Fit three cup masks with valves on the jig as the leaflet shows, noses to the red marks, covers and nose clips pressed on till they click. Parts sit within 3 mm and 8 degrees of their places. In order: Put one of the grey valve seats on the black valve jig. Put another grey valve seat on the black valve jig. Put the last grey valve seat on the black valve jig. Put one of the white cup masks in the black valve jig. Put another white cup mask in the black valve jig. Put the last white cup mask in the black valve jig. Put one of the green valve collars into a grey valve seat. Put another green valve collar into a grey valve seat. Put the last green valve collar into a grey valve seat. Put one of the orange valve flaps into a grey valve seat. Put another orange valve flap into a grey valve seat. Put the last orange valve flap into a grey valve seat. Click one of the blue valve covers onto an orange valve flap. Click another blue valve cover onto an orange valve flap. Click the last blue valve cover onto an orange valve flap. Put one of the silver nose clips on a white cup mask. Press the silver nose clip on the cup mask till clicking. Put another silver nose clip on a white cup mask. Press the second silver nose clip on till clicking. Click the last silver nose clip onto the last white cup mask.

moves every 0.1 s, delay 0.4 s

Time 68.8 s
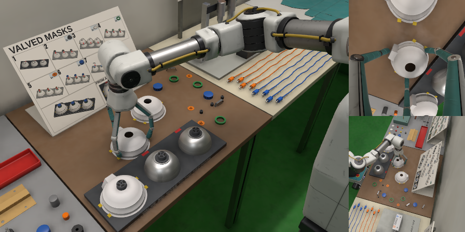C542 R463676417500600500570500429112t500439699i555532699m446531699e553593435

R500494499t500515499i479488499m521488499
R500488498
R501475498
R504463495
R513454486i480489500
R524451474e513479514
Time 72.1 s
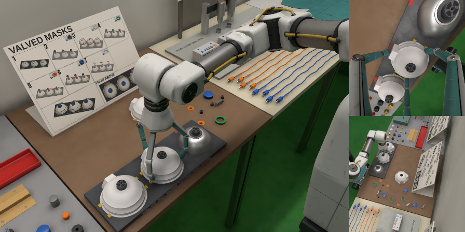C542 R489671392500600500570500428107t500443699i553531699m448531699e566596441

Rt500510500i484493500m515492500
R500499499t500503500i495498500m505497500
Rt500499500i501500500m499500500
R500498499t500499500i501501500m499501500
R500493498t500498500i501501500m499501500
R500486499t500498500i502501500m499501500
R499477503t500493500i504502500m496502500
R497471510500499500500t500488500i509505500m491505500
R494472525500496500500t500486500i511506500m489505500
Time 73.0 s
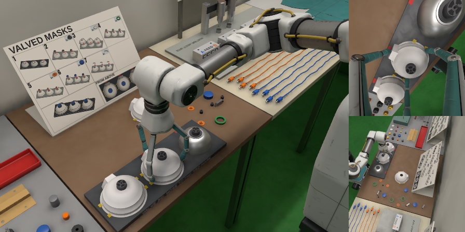C542 R489672392500600500570500428111t500441699i555532699m446532699e566596441

R491477541500493500500i506503500m494503500
R489486554500491500500t500497500i501500500
R487492560501490500500
R487496561501489500500
R487497561501489500500
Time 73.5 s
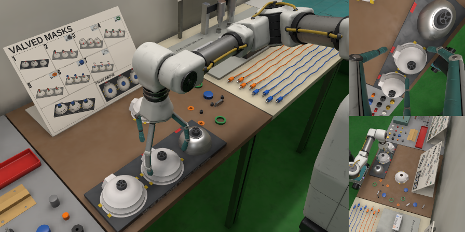C542 R488664395500600500571500429134t500428699i564538699m437537699e567592442

R487497561500490500500
R487497561500490500500e500488503
R487497561501490500500
R487498560501490500500
R488502557501490500500
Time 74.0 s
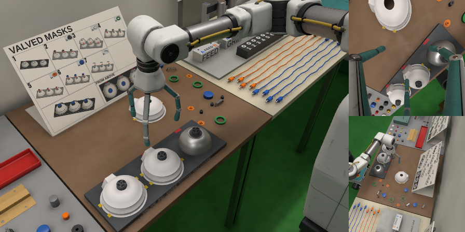C542 R483660420500600500580500440138t500425699i566538699m435538699e571586446

R489506552501492501500
R492511538501494501500
R496514523
R498511509
hold
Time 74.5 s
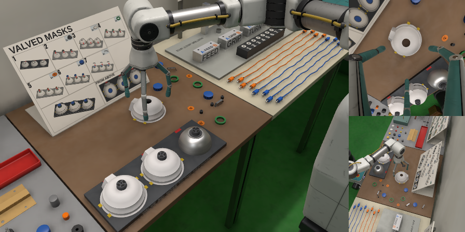C542 R477660446501600500588499453138t500425699i566538699m435538699e568582446

hold
hold
R501514499t500504500i497498500m503498500
R501527499t500506500i495497500m505497500
R501533498500501500500t500506500i495497500m505497500
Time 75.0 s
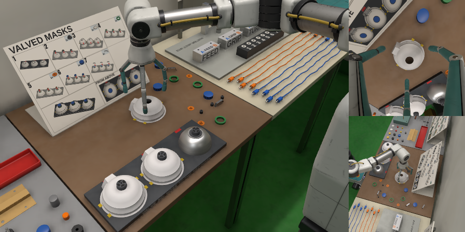C542 R474665457500600500591500458138t500425699i566538699m435538699e565583444

R500527498t500506500i495497500m505497500
R500516499t500506500i495497500m505497500
Rt500506500i495497500m505497500
Rt500506500i495497500m505497500
Rt500506500i495497500m505497500
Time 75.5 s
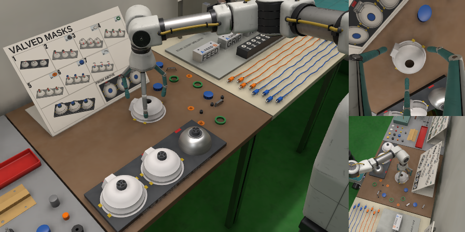C542 R475672457500600500590500457127t500431699i561535699m439535699e565587443

Rt500506500i495497500m505497500
Rt500504501i495497501m505497501
Rt500509500i487493500m513492500
R500498498t500515500i480489500m520488500
R500494498t500516499i480488499m520488499
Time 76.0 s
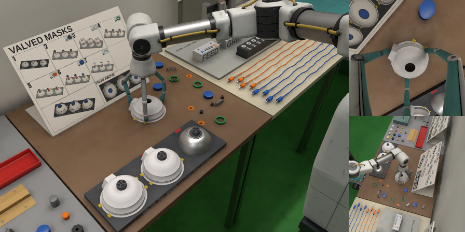C542 R475676457500600500590500457111t500440699i554531699m446531699e565589443

R501488497m520489499
R504479494i480489499e505489505
R510472488500501500500e512486509
R520469477500504500500t500514500m520488499e524487512
R531470466500507500500e533490514
R538472459500509500500
R541474456500510499500
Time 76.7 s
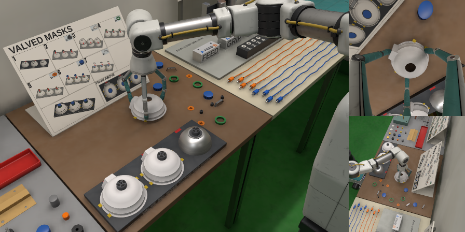C542 R475672456500600500590500457108t500442699i553531699m447531699e566587443

R541476454499510499500
R541477454499510499500
R542477453499510499500
R542479453499510499500
R542489453499510499500e528498503
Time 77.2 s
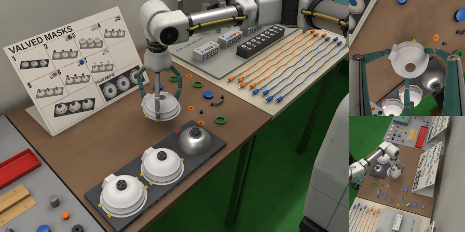C542 R489660442499600501585501447108t500442699i553531699m447531699e579583449

R539503456499510499500m521489499e525503501
R530523466499509499500
R519538478499508499500
R509540489
R503532495
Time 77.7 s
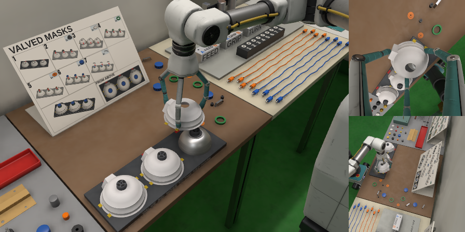C542 R507653423499600501576501435108t500442699i553531699m447531699e593581452

R501518498500501500500
hold
hold
hold
Ri479490499m521489499
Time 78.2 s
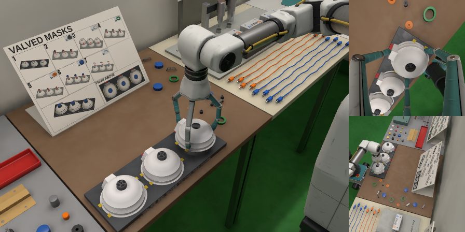C542 R514667416500600500570500429108t500442699i553531699m447531699e598588450

hold
R500500499
R500501499
R500502499
R499503498
R499504498
R500505498
R500505499
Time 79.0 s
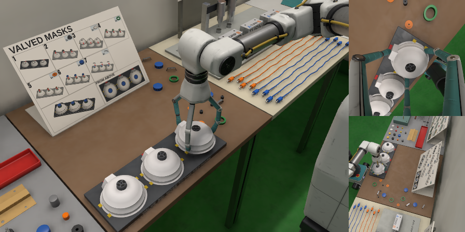C542 R514668416500600500570500429107t500443699i553531699m447531699e598589450

R500505499m521490499
R500505499
R500505499
R500504499
hold
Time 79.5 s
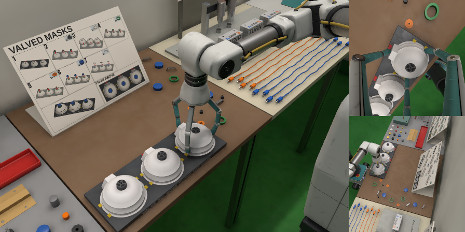C542 R514670416500600500570500429107t500443699i553531699m447531699e598590450

R500501498
hold
hold
R500499498t500507500i490495500m510495500
Rt500501500i500500501m500500501
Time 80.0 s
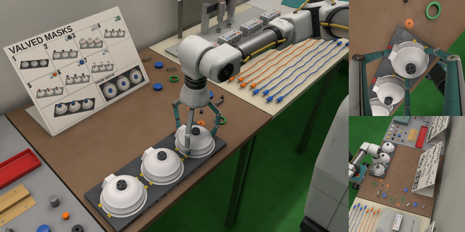C542 R513672416500600500570500429108t500443699i553532699m448532699e598591450

Rt500499500i501500500m499500500
R500498499t500498500i501501500m499500500
R500493499t500498500i501501500m499501500
R500486499t500497500i502501500m498501500
R500475499t500490500i506503500m493504500
R500467499t500486500i511506500m489506500
R500458499t500489500i508504500m491504500
R500454498i503501500m496501500
R500457499
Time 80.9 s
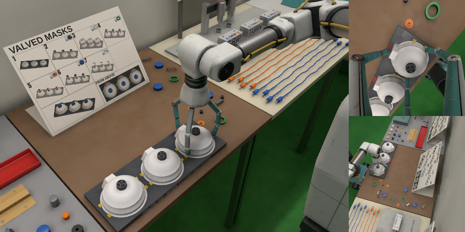C542 R514671416500600500570500429114t500439699i556533700m445533700e598591450

R500467498
R500481498
hold
hold
hold
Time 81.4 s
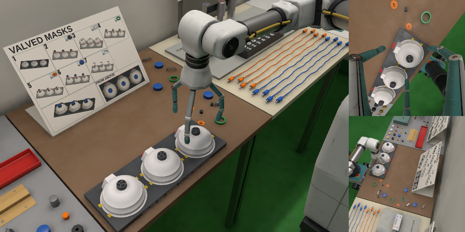C542 R513655416500600500570500429138t500425699i566538700m434538700e598583452

R506501505500502500500t500503500i498499500m502499500
R513504512500504500500t500509500i493496500m507496500
R523508523500510500500t500513500i490494500m510494500
R529511530501516500500t500512500i490494500m510494500
R534513536501522500500t500512500i490494500m510494500e547497497
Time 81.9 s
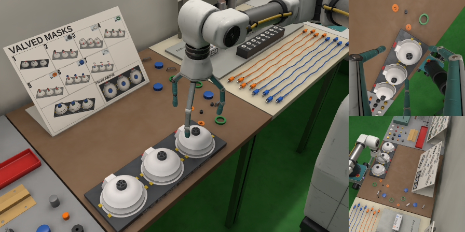C542 R514650416500600500570500429138t500425699i565538700m434538700e597581452

R537514538500524500500t500512500i490494500m510494500e550495495
R538517538500524500500t500512500i490494500m510494500e550496493
R536521538500524500500t500512500i490494500m510494500e546499491
R531528532501524500500t500512500i490494500m510494500e537502491
R525534526501523500500t500512500i489494500m510494500
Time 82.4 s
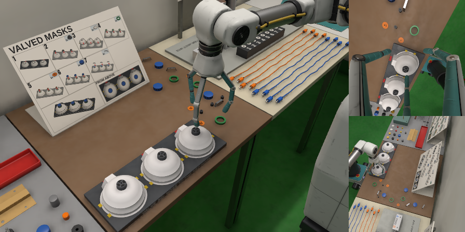C542 R524655427500600500554500416102t500444699i551529700m449529700e610581452

R515534515501517500500t500505500i489494500m511494500
R508529507500511500500t500505500i495498500m505498500
R502518501i496498500m505498500
Rt500505499i495497499m505497499
Rt500501500i498499500m502499500
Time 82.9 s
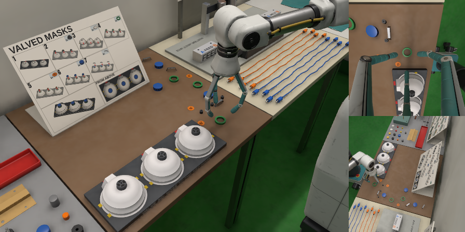C542 R537666442500600500523500403063t500465699i534519700m466520700e627581449

Rt500499500
hold
hold
R500506499
R500512499
R500515499
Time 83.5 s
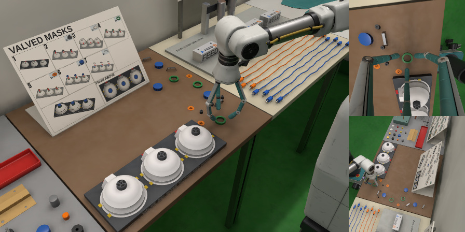C542 R538672443500600500516500401051t500468699i527516700m472516700e628583448

R500512499
R500507498
R500504498
hold
hold
Rt500502500i498498500m502498500
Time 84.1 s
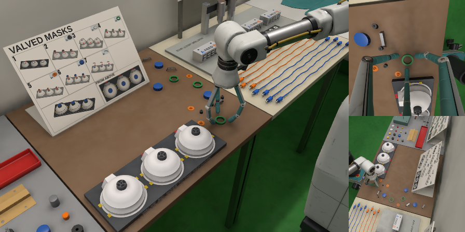C542 R538677443500600500516500401052t500468699i528516700m472516700e628585448

Rt500504500i496497500m504497500
Rt500504500
Rt500504500i495498500m504497500
Rt500504500i495498500m504497500
Rt500504500i496498500m504498500
Rt500504500i496498500m504498500
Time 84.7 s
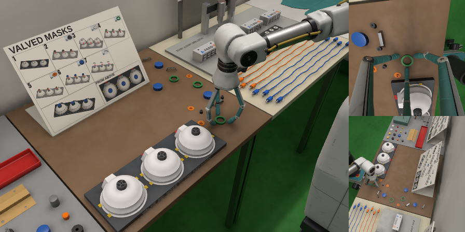C542 R538678443500600500516500401046t500471699i526514700m475515700e628586448

Rt500504500i496498500m504498500
Rt500504500i496497500m504498500
Rt500502500i497498499m503498499
Rt500505498i492495497m509495497
Rt500508497i488493496m512493496
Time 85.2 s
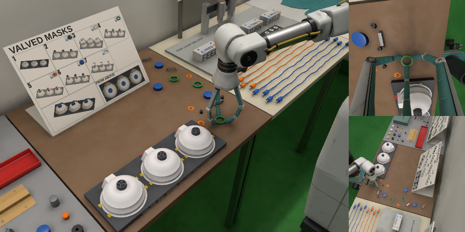C542 R538678443500600500516500401034t500477699i520512700m479512700e628586448

R500499499
R500495499i489495497
R500489498
R497480495
R493472490501501500500
R485467480
R477465471500502500500
R470466464500503500500
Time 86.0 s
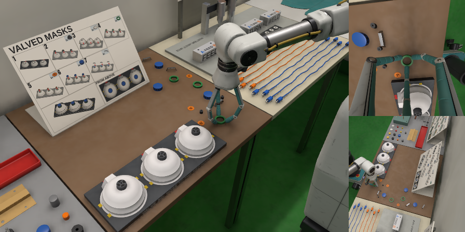C542 R538677443500600500516500401031t500479699i519511699m480511699e628585448

R468468460500504499500e464496509
R466469458500504499500e459497508
R467471458500504499500
R468479459500503500500
R471489463500503500500
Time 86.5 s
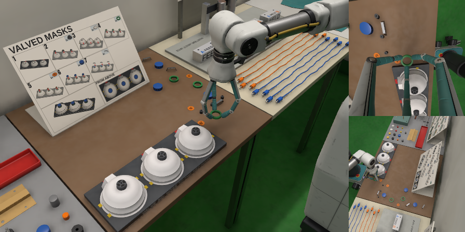C542 R532664435500600500514500401031t500479699i519511699m480511699e622584450

R480503473
R489511485
R497512494
hold
hold
